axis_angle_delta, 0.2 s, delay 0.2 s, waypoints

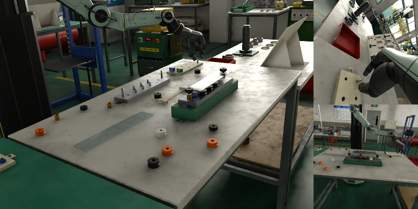R 440 714 48, 36 -2 -93, 34 93 11, 11, tips 19 35 149, 21 78 150, 8 52 89, -14 48 80. Base. Camera 1359 -638 435, -63 69 -37, 75 65 -6

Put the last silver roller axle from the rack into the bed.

position: 0.2 -0.1 -1.6; gripper: 1.1; thumb: 0.0 0.0 0.0; index: 0.0 0.0 0.0; middle: 0.0 0.0 0.0; ring: 0.0 0.1 -0.1
base: -0.1 0.0 0.0
